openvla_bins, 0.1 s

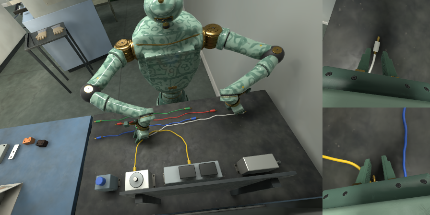R -147 184 857, -36 69 63, -43 -72 55, 26. L 448 12 844, 62 35 71, 17 81 -56, 26. Base. Camera 809, -12 -55 -83

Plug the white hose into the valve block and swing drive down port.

134 128 128 128 128 128 61 132 130 131 128 129 130 61 128 128 128
